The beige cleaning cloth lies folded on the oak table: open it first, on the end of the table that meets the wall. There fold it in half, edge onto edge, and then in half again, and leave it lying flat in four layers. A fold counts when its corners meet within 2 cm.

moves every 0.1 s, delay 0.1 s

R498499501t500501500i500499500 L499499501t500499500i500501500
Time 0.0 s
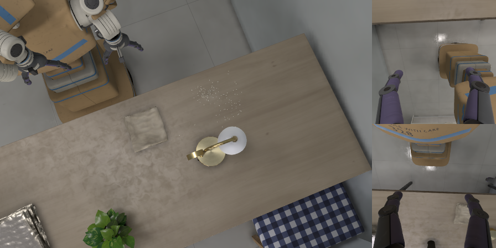C580 R378739332500600500593500537126t500426646i500574647e322697330 L438763361500600500407500463126t500575646i500426647e455694416

R498494501t500512500i500488500 L498494501t500488500i500512500
R498487500 L498487501i500512500e487491504
R498487500t500510499i500490499 L498486500t500490500i500511500e485490505
Rt500507499i500490499 Lt500493500i500511500
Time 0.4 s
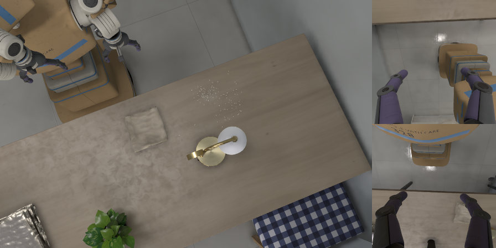C580 R378735332500600500593500537106t500438646i500561647e322697329 L438760361500600500407500463107t500562646i500439647e451692417

R499498501t500506500i500489500 Lt500494500i500511500
Rt500505500i500488500 Lt500495500i500511500
Rt500506500i500488500 Lt500494500i500511500
Rt500507500i500488500 L499498501t500493500i500511500
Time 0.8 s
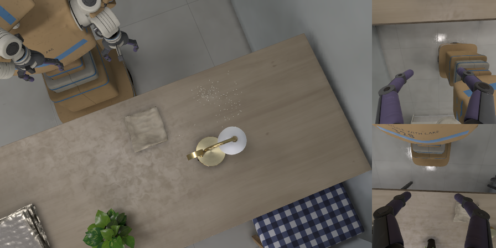C580 R378735332500600500593500537085t500446646i500547647e322697329 L438759361500600500407500463086t500555647i500452647e451692417

Rt500508500i500488500 Lt500492500i500511500
R497498501t500508500i500488500 Lt500492500i500511500
Rt500508500i500488500 Lt500492500i500512500
Rt500508500i500488500 Lt500492500i500512500
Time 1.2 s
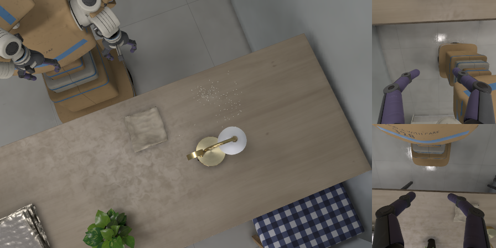C580 R377735333500600500593500537060t500456646i500533647e321696329 L438759361500600500407500463062t500544647i500466647e451692417

Rt500510500i500488500 Lt500493500i500507500
Rt500512500i500495500 Lt500489500i500506500
Rt500512500i500495500 Lt500488500i500504500
Rt500512500 Li500502499
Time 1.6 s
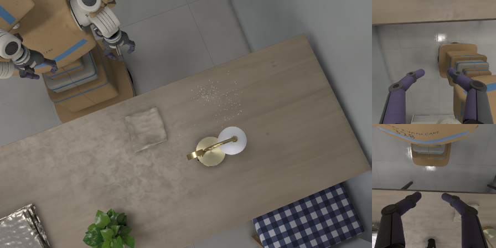C580 R377735333500600500593500537037t500470646i500523647e321697329 L438759361500600500407500463041t500532647i500474647e451692417

Rt500501499i500496499 Lt500492498i500514496
Rt500508497i500484495 Lt500498499i500502499
R498497501t500503500i500496499 L498497501t500492498i500509498
R498493501t500512497i500487495e501495501 L498492501t500499501i500494502e494490503
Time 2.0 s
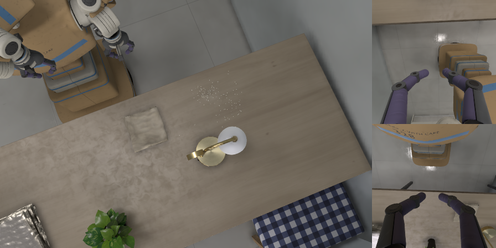C580 R377735333500600500593500537018t500478644i500513644e321696329 L438759361500600500407500463026t500524645i500481645e451692418

R498486502t500500502i500507503e501488502 L499485501e490481505
R498479502t500499502i500508503e501482502 L499478501e489475505
R499474501t500497502e500480503 L499474501t500501500e488473505
R499473500e499478505 L498473501e488473504
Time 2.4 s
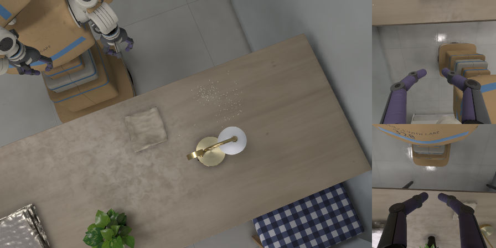C580 R377727333500600500593500537022t500479646i500518646e321689331 L438751362500600500407500463031t500524646i500476647e446682420

R498475501499500499500e499479504 L498475501499500499500e491474503
R498477501499500499500e500480503 L499477500e496476501
R499478501e501480502 L499478500e499477499
R499478500e502481501 L499478500e501478498
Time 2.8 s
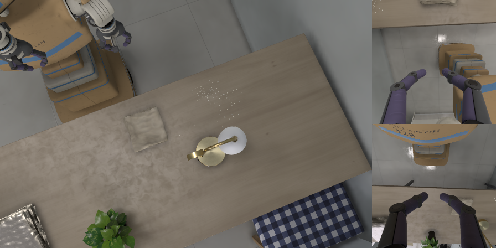C580 R377716333500600500593500537023t500480646i500520647e320680332 L438740362501600499407500463032t500524646i500476647e443672421

R498478500e501481501 L499477501e501478498
R498478500e501481501 L499478501e501479498
R498479501e501480502 L498478501e501479497
R499479501e501480502 L498478500e501478497
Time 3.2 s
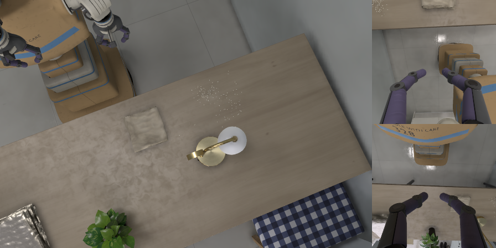C580 R377708333500600500593500537023t500480646i500520647e320672333 L438733362501600499407500463032t500524646i500476647e443663421

R499478501e500478503 L499477500e501477497
R498477500e499478503 L499477501e500478497
R498478500500500500500e498478503 L499478501e501479497
R498483500e499478503 L498483500500500500500e504481496
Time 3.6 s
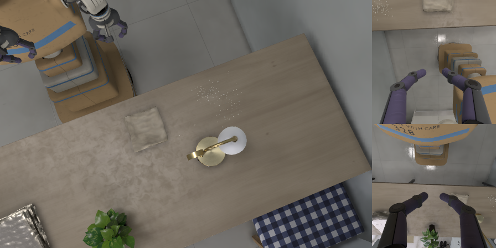C580 R377699333500600500593500537023t500480646i500520647e319662335 L438724362501600499407500463032t500524646i500476647e443654421

R499491500e500485502 L499490500e505486496
R499497500 L499497500
hold
L498498501500500500500
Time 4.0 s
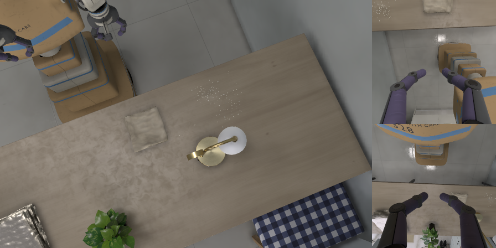C580 R378698332500600500593500537023t500480646i500520647e319658335 L438722361500600499407500463032t500524646i500476647e445650420

hold
hold
R498499501501501500500
R499500503504504499500
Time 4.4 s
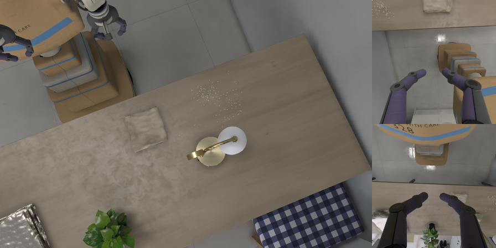C580 R378697333500600500593500536023t500480646i500520647e319658335 L438722362500600499407500463032t500524646i500476647e444650420

R500501507509511498500
R502502511516519498500
R505502513523527499500
R508500514529534500500
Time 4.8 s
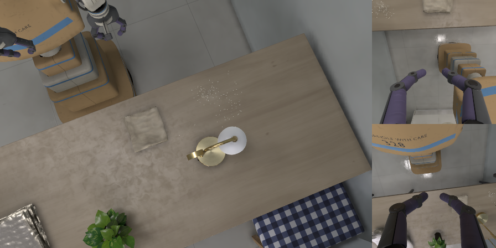C580 R379699337504598521599493511023t500480646i500520647e317659330 L438722362500600499407500463032t500524646i500476647e444650420

R511496514535542503500
R514492511540548507500
R518489504545553513500
R520488494549556519500
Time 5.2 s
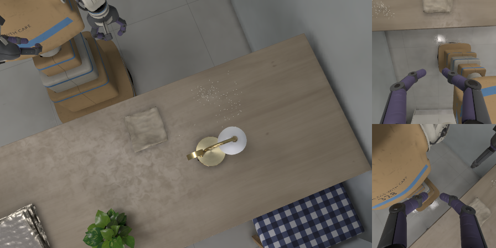C580 R386696342523576561584516448023t500480646i500520647e309663316 L438722361500600499407500463032t500524646i500476647e445650420

R521489483552557525500
R521494470556558530500
R518502459558556533500
R513514449560554536500
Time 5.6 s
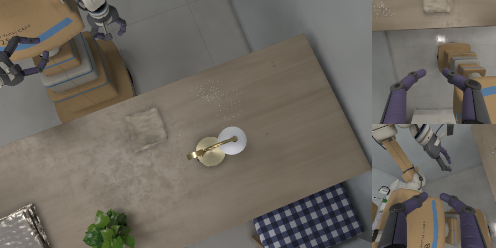C580 R396693331558537573511585448023t500480646i500520647e296675299 L438722361500600499407500463032t500524646i500476647e445651420

R506526444559550536500
R498538442558547535500
R489547444555545532500e461541482
R480554446552544530500e459541487
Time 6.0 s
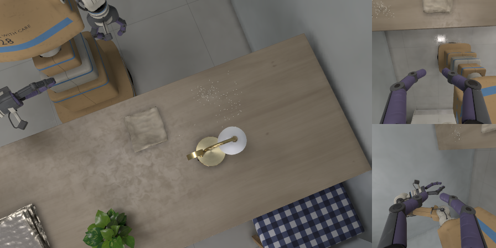C580 R398707307586523546458582539023t500480646i500520647e280691290 L438722361500600499407500463032t500524646i500476647e445651421

R473556452546540526500e462536493
R469557459540537523500e466532497
R467552467534533519500e470525500
R467545474528530515500e474519502
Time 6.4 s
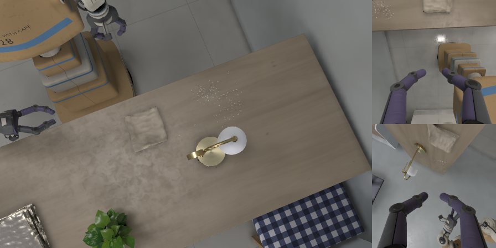C580 R386731288593535514475528593023t500480646i500520647e265705288 L438722361500600499407500463032t500524646i500476647e445651420

R468538479522526512500e479517503
R474530485516520509500e485514503
R481520490510514506500e491508502
R489511495506508504500
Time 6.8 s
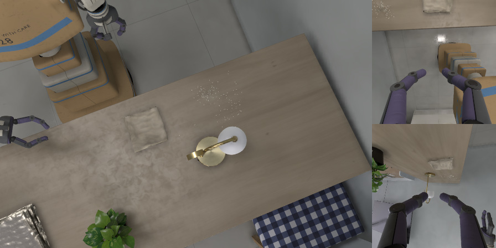C580 R375745280589545496503502600023t500480646i500520647e257711289 L438722361500600500407500463032t500524646i500476647e445650420

hold
hold
hold
hold
hold
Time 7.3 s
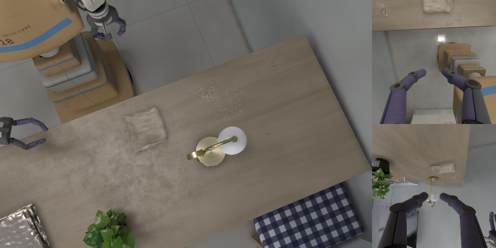C580 R374746280588547495506500600023t500480646i500520647e256711289 L438722361500600500407500463032t500524646i500476647e444651420

hold
hold
R500498502
hold
R500498501
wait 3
L501499500499497501500
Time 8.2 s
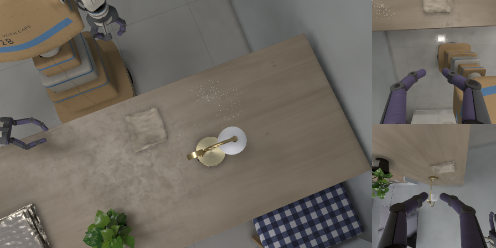C580 R374746280588547495506500600023t500480646i500520647e257711289 L438722361500600500407500463032t500524646i500476647e444651420

L505499500498492502500
L509499500496487504500e508505506
L512500499495482506500e511507511
L515501499493476508500e514511514
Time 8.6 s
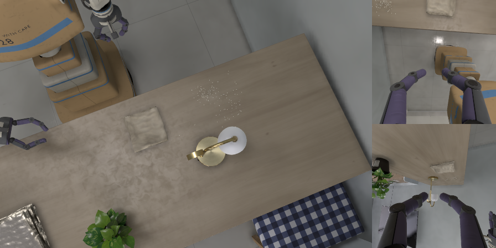C580 R374746280588547495506500600023t500480646i500520647e257711289 L441722361495600494415493448032t500524646i500476647e448653424

L518502499493471510500e517516517
L521505498493466513500e520521519
L522508498494463516500e521525519
L523512497495459520500e523531520
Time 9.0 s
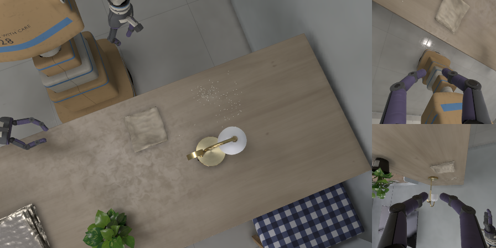C580 R374746280588547495506500600023t500480646i500520647e257711289 L449724359482596479451473417032t500524646i500476647e456662432

L522516496497457523500e525536519
L520522494499454527500e526541517
L516527490502454531500e526545513
L511533487506455534500e526550507
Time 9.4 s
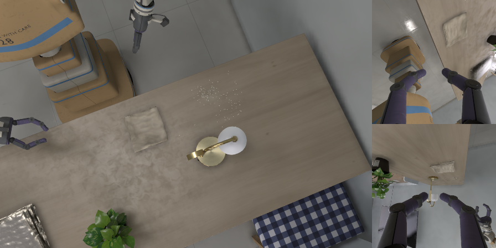C580 R374746280588547495506500600023t500480646i500520647e257711289 L458733356465585461522467408032t500525646i500476647e466679439

L505539482510456538500e525554500
L496542478513459539500
L487545474518462541500e520556485
L477548468523464543500e520560475
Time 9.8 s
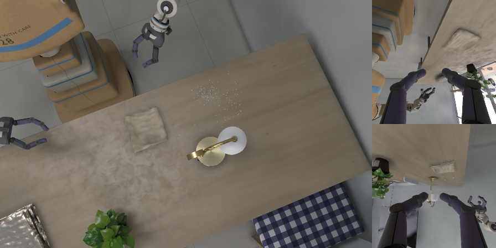C580 R374746280588547495506500600023t500480646i500520647e257711289 L457750346448569449577512437032t500525646i500476647e476701437

L469548463528468543500e516560464
L461545460532474539500e512553451
L454541459535480533500e507545439
L451535461537486524500e501532431
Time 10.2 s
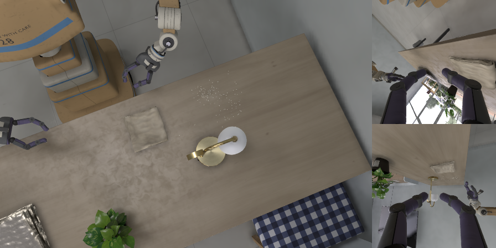C580 R374746280588547495506500600023t500480646i500520647e257711289 L442770330431556454568573488032t500525646i500476647e481723418

L451531465538490515500e495518426
L455526470537492506500e490503424
L461522475536492497500e484491426
L472518479534491490500e478481432
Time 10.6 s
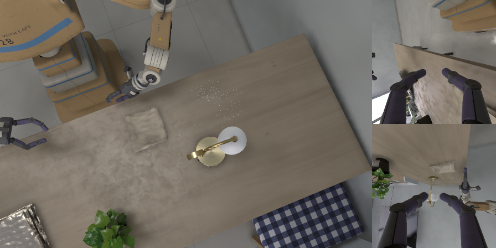C580 R374746280588547495506500600023t500480646i500520647e257710289 L423782317428566477556574536032t500525646i500476647e477727388

L483514482530489484500e475473435
L495509483526487478500e470467444
L506503484521486475500e467463451
L514496484516485474500e465463459
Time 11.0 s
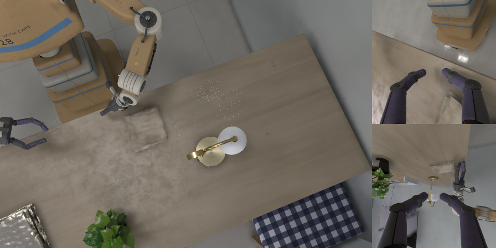C580 R374746280588547495506500600023t500480646i500520647e257711289 L421788310451587497562537570032t500525646i500476647e466714365

L520490484510484474500e467464469
L524485485506484475500e469466476
L524482487503485477500e469470480
L522480488501487480500e472475484
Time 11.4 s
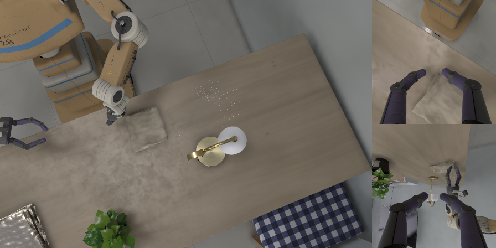C580 R374746280588547495506500600023t500480646i500520647e257711289 L431783303485599500551508585032t500525646i500476647e454700355

L519481490500489484500e477482488
L515485493499491488500e481487491
L510488495499494491500
L505494499499497495500
